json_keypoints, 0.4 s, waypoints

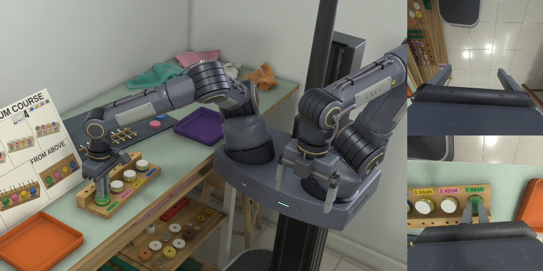R 502 -343 57, 0 1 -100, 98 19 0, 12. L 395 206 264, 0 0 -100, 0 100 0, 110. Base. Camera 1292 569 977, -69 -50 -52, -61 79 5
{"right": {"points": [502.2, -344.2, 176.9, 486.7, -346.2, 56.8, 518.3, -340.0, 56.9]}, "left": {"points": [394.8, 205.8, 383.7, 394.8, 270.6, 263.6, 394.8, 140.6, 263.8]}, "base": [0.0, 0.0, 0.000]}

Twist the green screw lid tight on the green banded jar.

{"right": {"points": [502.6, -345.9, 162.5, 490.7, -335.2, 42.4, 515.4, -356.0, 42.5]}, "left": {"points": [395.9, 205.1, 383.6, 395.8, 270.1, 263.6, 395.8, 140.1, 263.6]}, "base": [0.0, -0.1, 0.000]}
